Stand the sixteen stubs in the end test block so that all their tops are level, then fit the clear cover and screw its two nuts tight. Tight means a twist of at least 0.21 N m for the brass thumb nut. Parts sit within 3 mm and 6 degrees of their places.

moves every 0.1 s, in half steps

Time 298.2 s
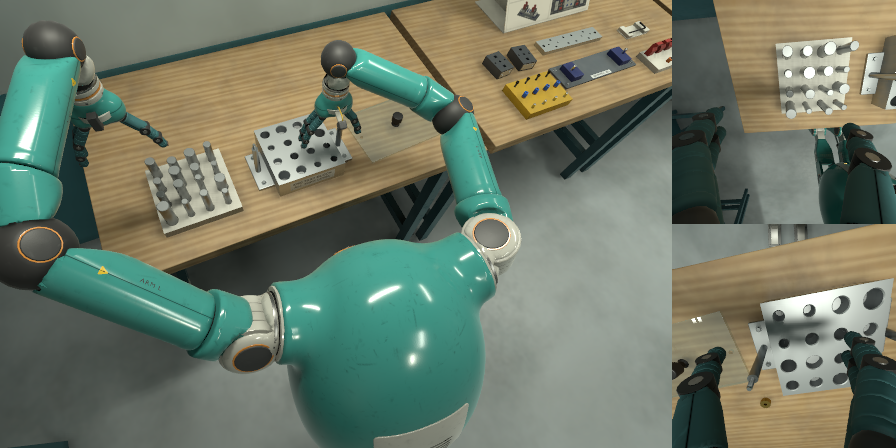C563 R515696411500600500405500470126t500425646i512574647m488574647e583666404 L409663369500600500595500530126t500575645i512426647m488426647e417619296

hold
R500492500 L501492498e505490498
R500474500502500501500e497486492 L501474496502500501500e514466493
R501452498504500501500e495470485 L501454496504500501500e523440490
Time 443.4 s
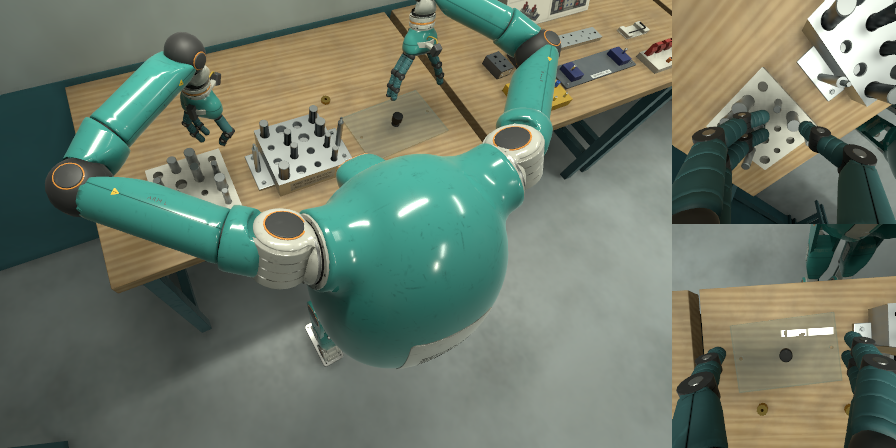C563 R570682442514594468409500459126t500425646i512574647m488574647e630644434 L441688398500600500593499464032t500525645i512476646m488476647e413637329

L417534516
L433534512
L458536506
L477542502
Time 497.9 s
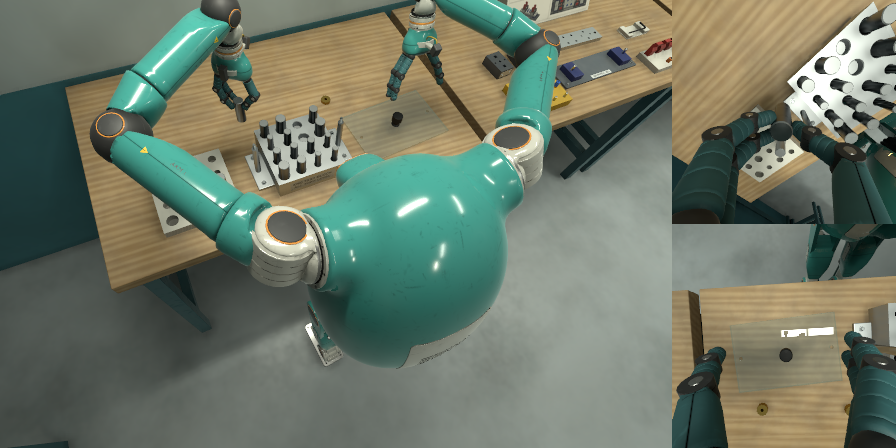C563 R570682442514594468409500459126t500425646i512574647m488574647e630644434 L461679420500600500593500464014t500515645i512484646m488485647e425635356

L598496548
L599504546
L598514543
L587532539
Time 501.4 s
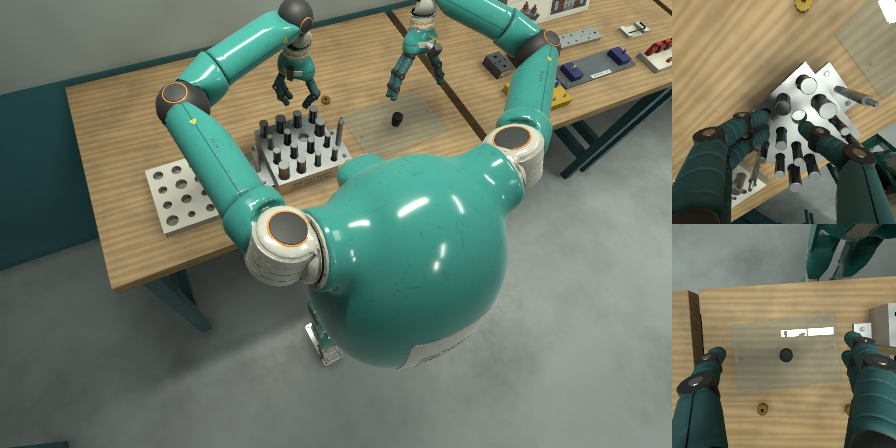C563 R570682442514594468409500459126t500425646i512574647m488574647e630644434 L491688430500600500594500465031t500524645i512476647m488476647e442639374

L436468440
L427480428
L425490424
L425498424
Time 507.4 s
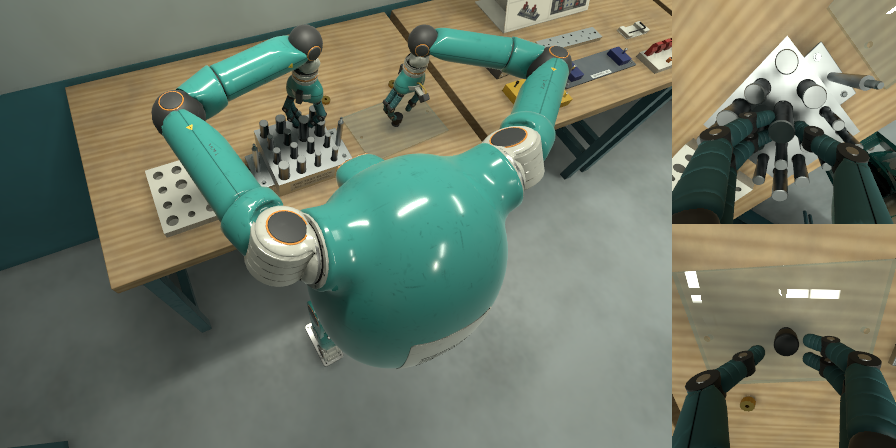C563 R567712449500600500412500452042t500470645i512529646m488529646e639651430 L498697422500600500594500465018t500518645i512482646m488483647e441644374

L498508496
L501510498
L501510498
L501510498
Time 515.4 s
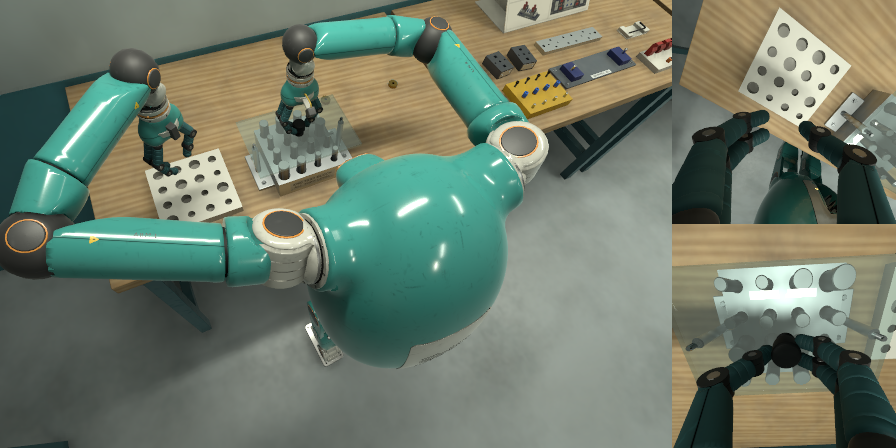C563 R495692414499600499409499458022t500481645i512520646m488520646e567641434 L431677373500600500558500581031t500525646i512476646m488476647e413625301

Rt500501500i500499500m500499500
Rt500499500i500501500m500501500 L500500500
R500500500t500498500i500503500m500503500
R500480500t500497500i500504500m500504500
R500456500t500493500i500506500m500506500
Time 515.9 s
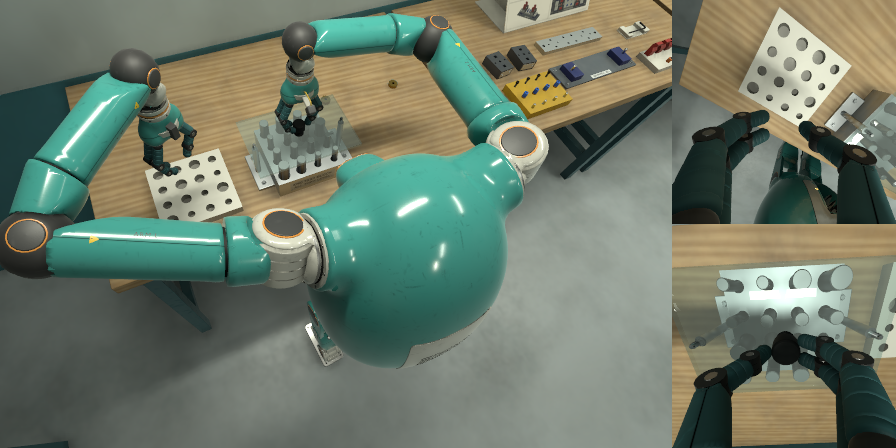C563 R495689414499600499409499458029t500477645i512524647m488523646e567641434 L431677373500600500558500581031t500525646i512476646m488476647e413626301

R502440501t500493500
R503442507t500495500
R507454523500498500500
R514466545
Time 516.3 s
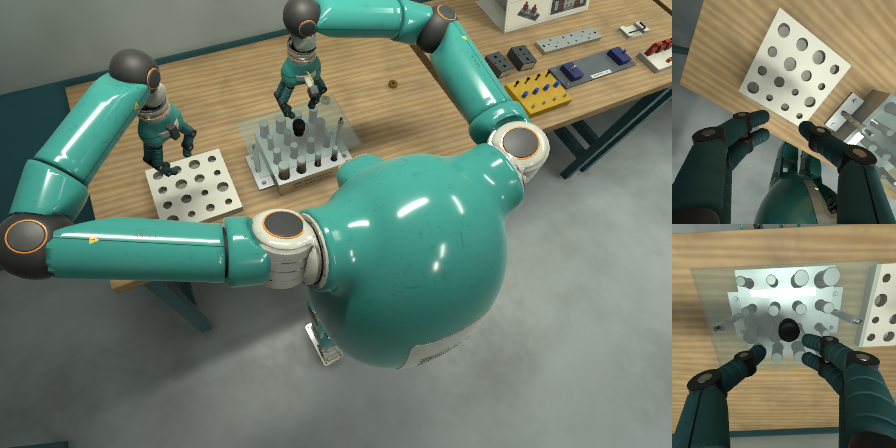C563 R496678418499600499410499457039t500471645i512528647m488527646e567634434 L431677373500600500558500581031t500525646i512476646m488476647e413625301

R524484570500496500500
R532500587500494500500
R534518592500494500500
R532528591501494498500
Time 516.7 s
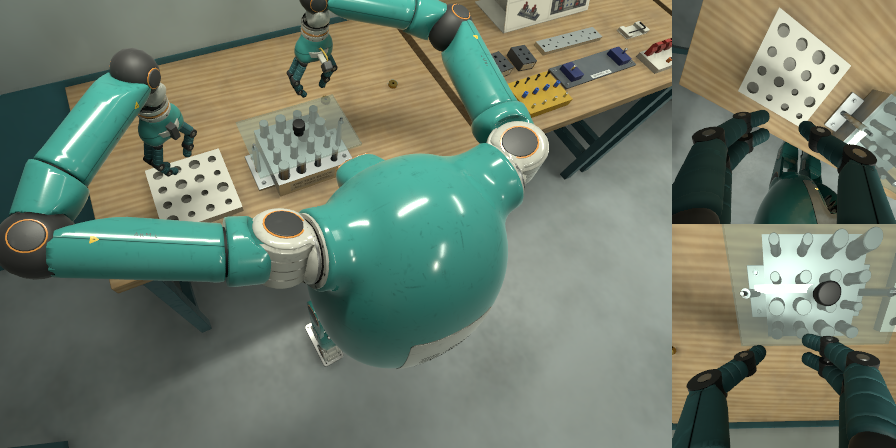C563 R503679436499600499411499454039t500471645i512528647m488528646e575635437 L431677373500600500558500581031t500525646i512476646m488476647e413625301

R531538589501494498500
R531546586502494501500
R529556585502494501500e525522506
R526564578501494498500e517522504
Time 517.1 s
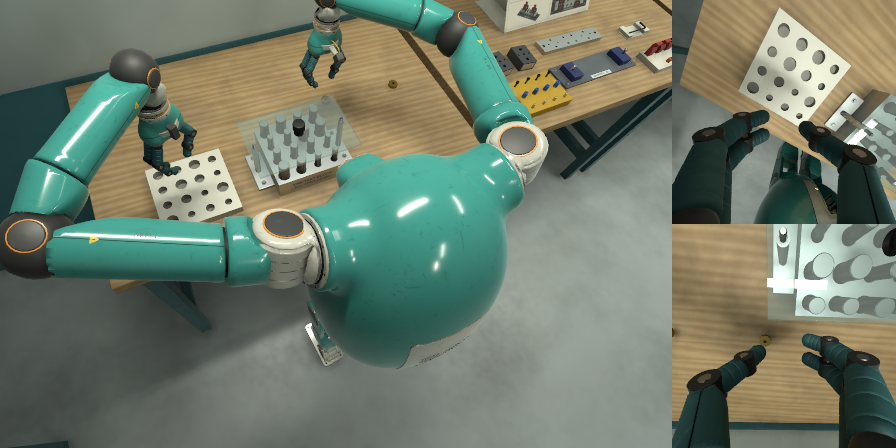C563 R509690455499600499414499450039t500471645i512528647m488528646e582640439 L431677373500600500558500581031t500525646i512476646m488476647e413625301

R523570572501494498500
R521580561501494498500
R514582549502494501500
R511584535502494501500
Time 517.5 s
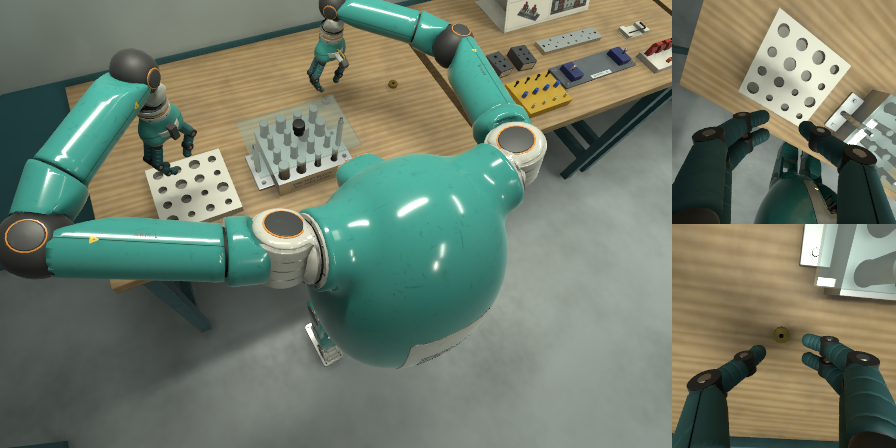C563 R514707467500600499416500446039t500471645i512528647m488528646e583648439 L431677373500600500558500581031t500525646i512476646m488476647e413625301

R506576520502494501500
R501562510
R501544503503498499500
R502528501
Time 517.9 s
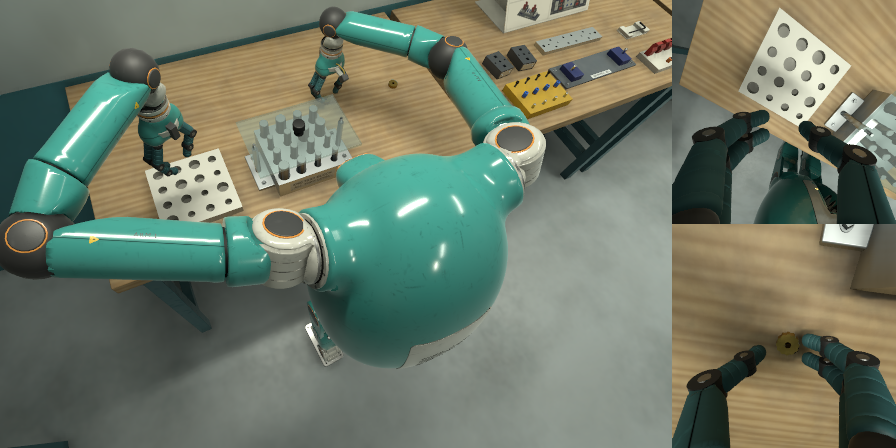C563 R514719469500600500417500444039t500471645i512528647m488528646e582655438 L431677373500600500558500581031t500525646i512476646m488476647e413625301

R500512500500500500500
R500506500
hold
hold
hold
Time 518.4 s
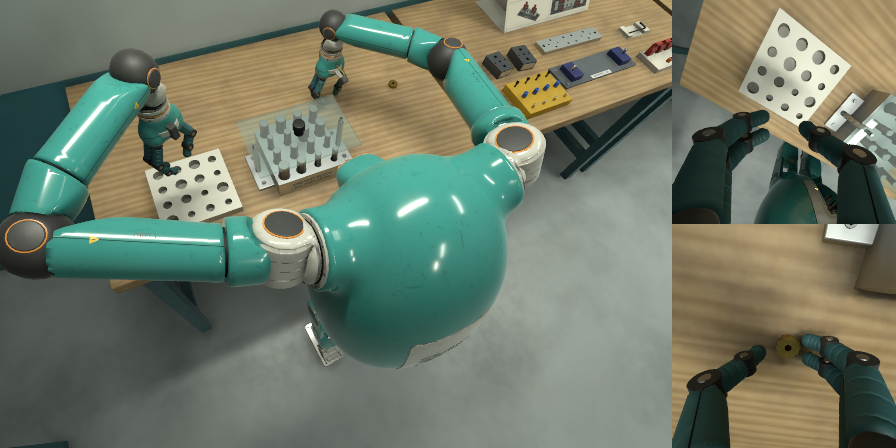C563 R514721469500600500417500444039t500471645i512528647m488528646e582656438 L431677373500600500558500581031t500525646i512476646m488476647e413625301

R498504499
R494508498
R496512500
R497514501
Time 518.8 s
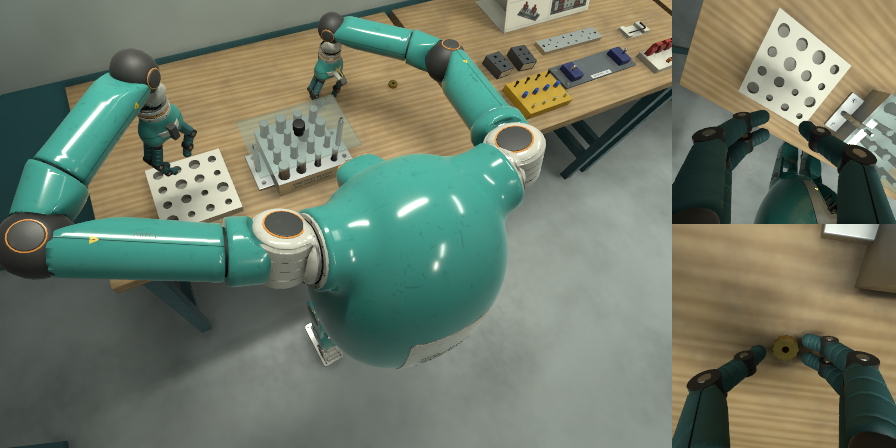C563 R513723469500600500417500444039t500471645i512528647m488528646e581657438 L431677373500600500558500581031t500525646i512476646m488476647e413625301

R500512500
R500506500
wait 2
Rt500504500i500496500m500496500
Rt500505500i500495500m500495500
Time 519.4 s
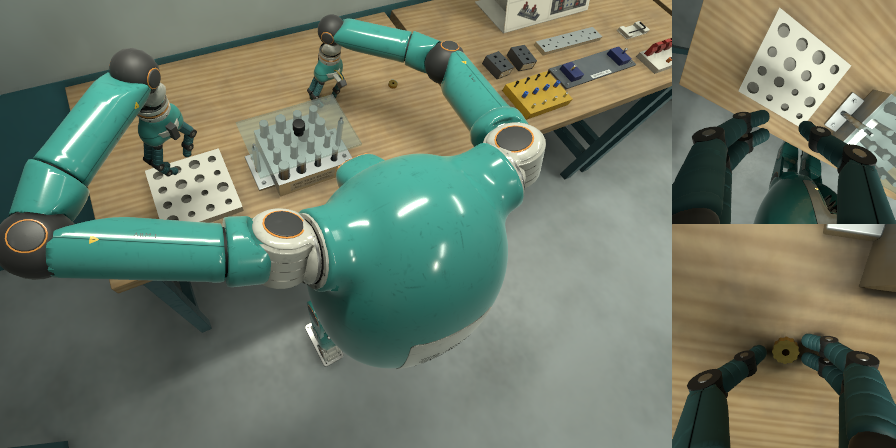C563 R513724469500600500417500444036t500473645i512526647m488526646e581658438 L431677373500600500558500581031t500525646i512476646m488476647e413625301

hold
R500502500t500505500i500495500m500495500
Rt500505500i500495500m500495500
Rt500505500i500495500
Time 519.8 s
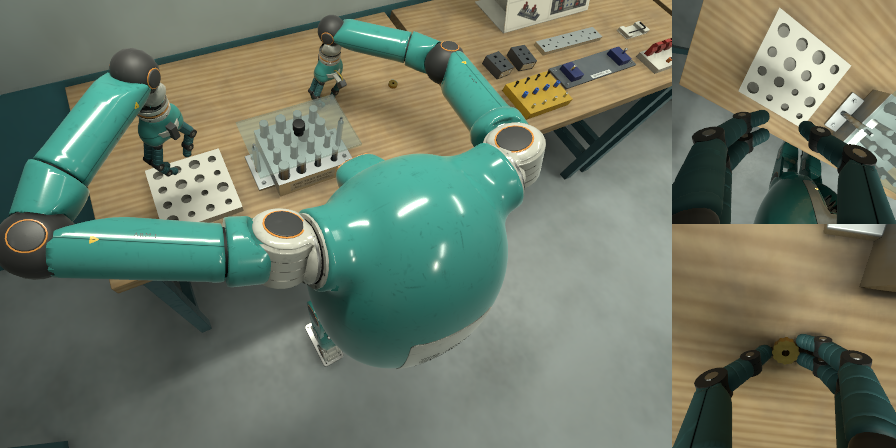C563 R513724469500600500417500444025t500479645i512521647m488521647e581658438 L431677373500600500558500581031t500525646i512476646m488476647e413625301

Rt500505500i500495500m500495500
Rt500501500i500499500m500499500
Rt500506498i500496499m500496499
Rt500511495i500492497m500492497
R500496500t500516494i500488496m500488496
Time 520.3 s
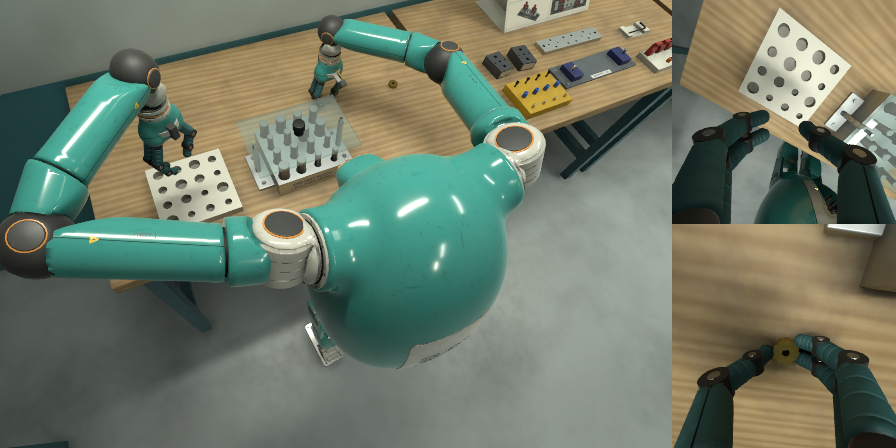C563 R513724469500600500417500444021t500481645i512519647m488520647e581658438 L431677373500600500558500581031t500525646i512476646m488476647e413625301

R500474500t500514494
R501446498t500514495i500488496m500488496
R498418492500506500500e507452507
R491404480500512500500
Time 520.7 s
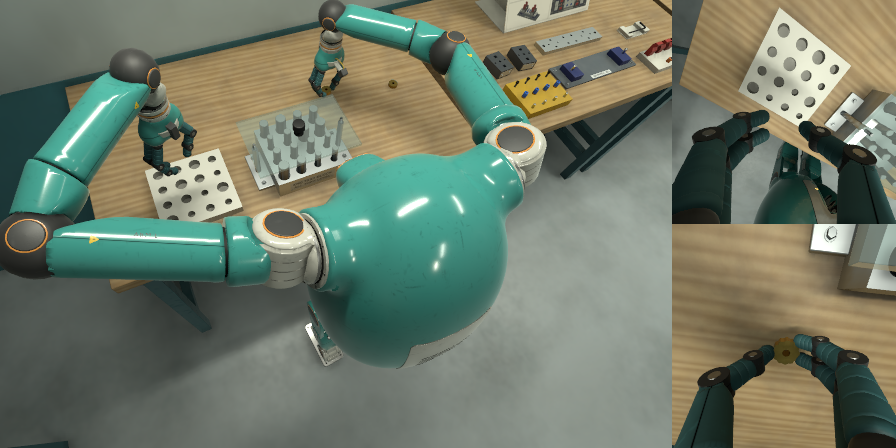C563 R513710468500600500416500446020t500482645i512519647m488519646e582653439 L431677373500600500558500581031t500525646i512476646m488476647e413625301

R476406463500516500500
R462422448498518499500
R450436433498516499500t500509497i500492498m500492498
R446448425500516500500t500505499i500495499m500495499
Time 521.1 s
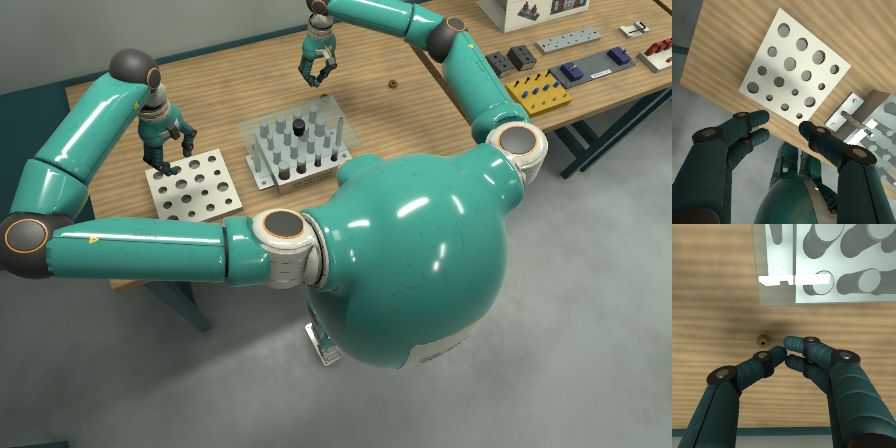C563 R504694456500600500410500457000t500495640i512507643m488508643e577644438 L431677373500600500558500581031t500525646i512476646m488476647e413625301

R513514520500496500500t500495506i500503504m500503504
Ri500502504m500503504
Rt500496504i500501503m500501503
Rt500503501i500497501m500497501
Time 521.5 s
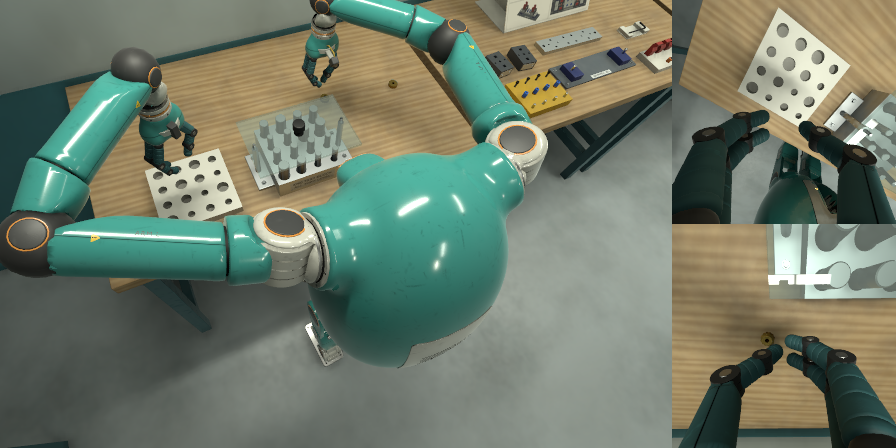C563 R508697461500600500411500454001t500491646i512509647m488510647e578645438 L431677374500600500558500581031t500525646i512476646m488476647e413625301

Ri500495500m500495500
R502504504500502500500t500493500i500506500m500505500
R513508520500510500500t500483500i500516500m500515500
R522518536500520500500t500479500i500521500m500519500
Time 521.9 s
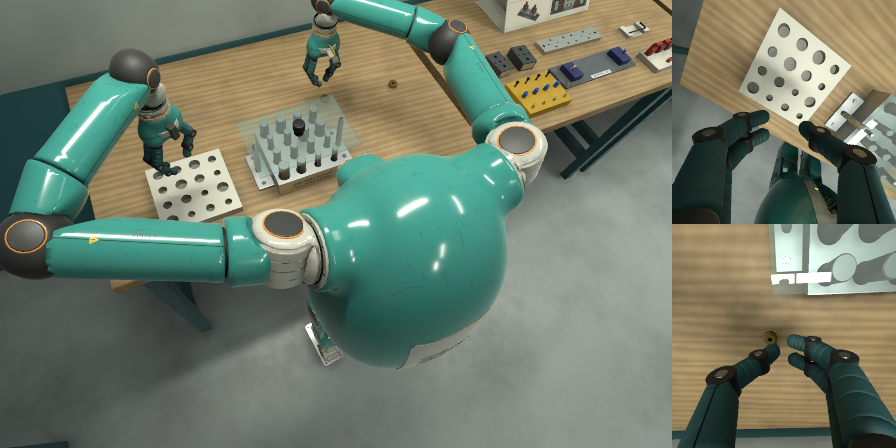C563 R509698463500600500409500459015t500483646i512515647m488515647e579645438 L431677373500600500558500581031t500525646i512476646m488476647e413625301

R527534550500530500500t500484500m500516500
R528550553500536500500
R520562539500536500500m500505500
R512568522500530500500
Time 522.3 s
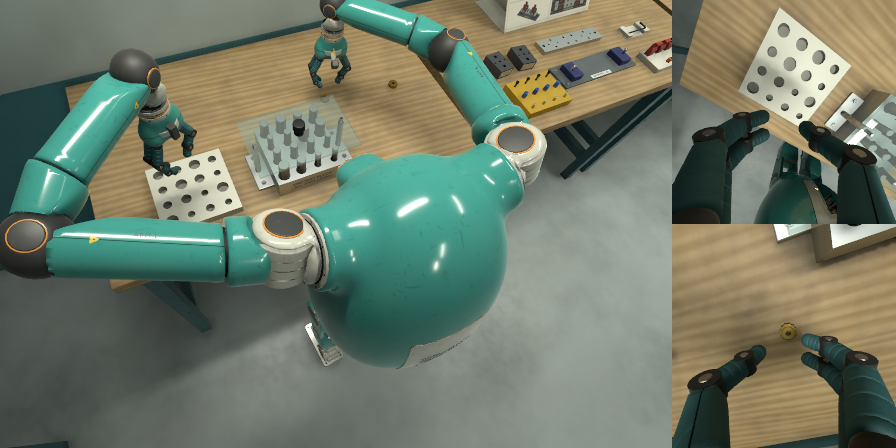C563 R514710472500600499401500484039t500471646i512527647m488527647e581651438 L431677373500600500558500581031t500525646i512476646m488476647e413625301

R504560509e501524498
R502546501502504501500e501516498
R501532498
R500520500
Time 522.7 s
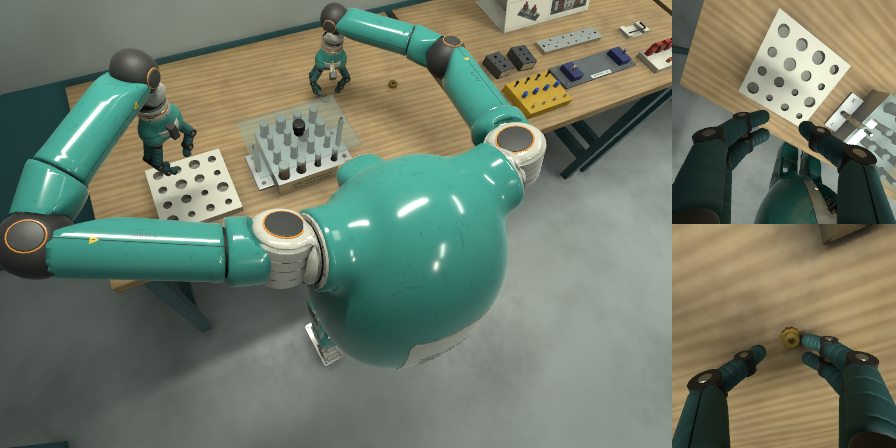C563 R515719473500600500401500488040t500471646i512527647m488528647e581655438 L431677373500600500558500581031t500525646i512476646m488476647e413625301

R500514500
hold
hold
hold
R493502496
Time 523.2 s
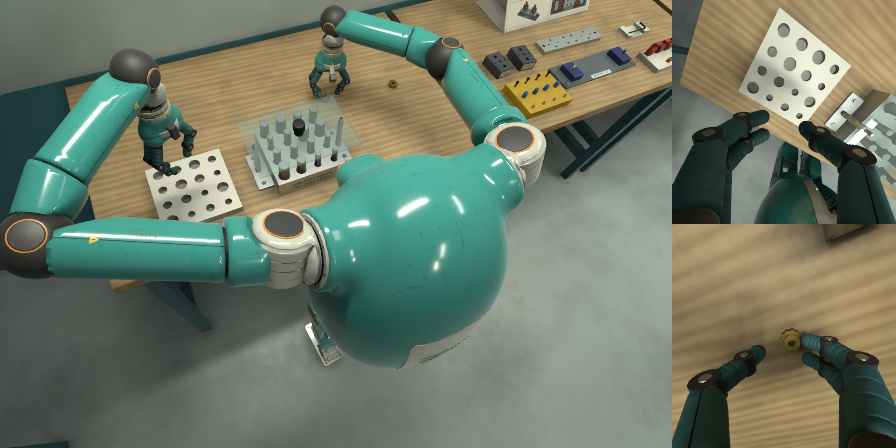C563 R514720473500600500401500488040t500471646i512527647m488528647e580656438 L431677373500600500558500581031t500525646i512476646m488476647e413625301

R488506490
R491514492
R497520498
R500518500
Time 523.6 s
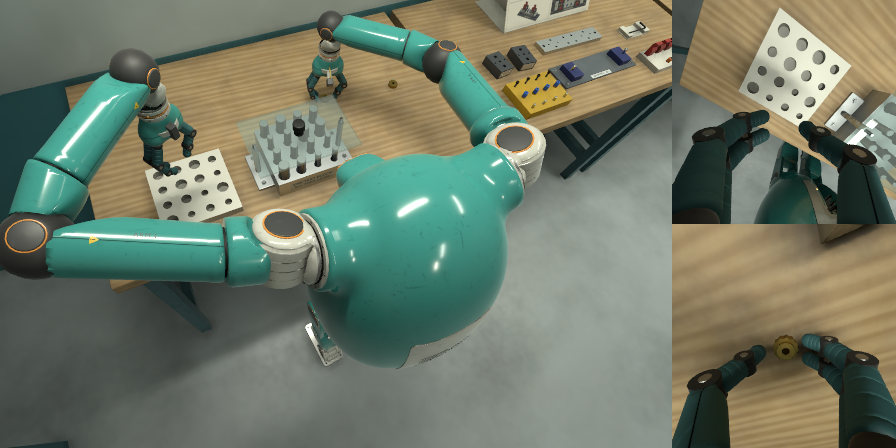C563 R513723471500600500401500488040t500471646i512527647m488528647e579658437 L431677373500600500558500581031t500525646i512476646m488476647e413625301

R500512500
hold
hold
R500502500t500505500i500495500m500495500
hold
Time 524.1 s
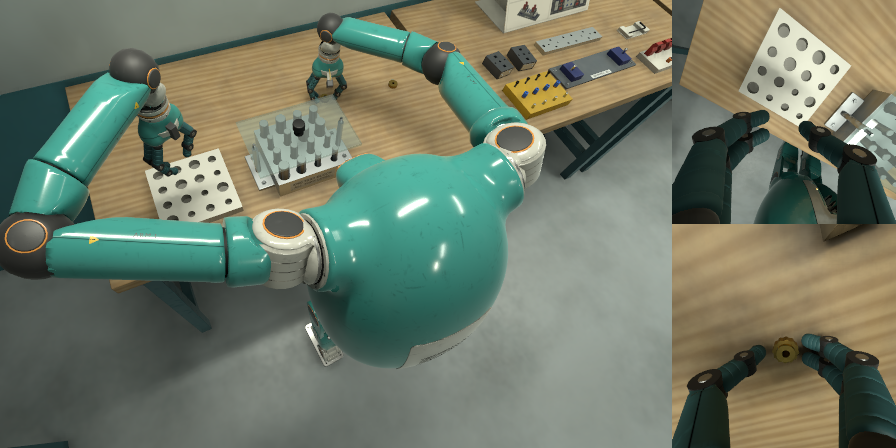C563 R513724471500600500401500488039t500472646i512527647m488527647e579658437 L431677373500600500558500581031t500525646i512476646m488476647e413625301

Rt500505500i500495500m500495500
R500504500t500505500i500495500m500495500
Rt500505500i500495500m500495500
R498504499t500506500i500495500m500495500
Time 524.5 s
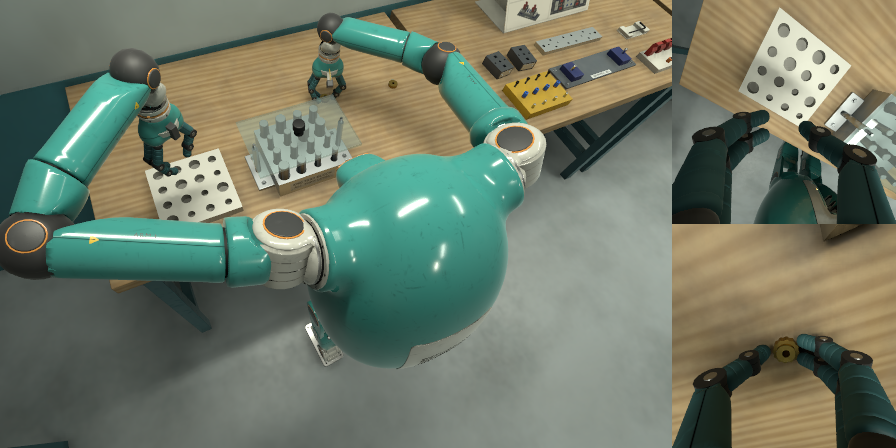C563 R513724472500600500401500488027t500477646i512521647m488522647e579658437 L431677373500600500558500581031t500525646i512476646m488476647e413625301

Rt500506500i500495500m500495500
Rt500501500i500495500m500499500
Rt500503499i500498499m500498499
Rt500506497i500497498m500495498
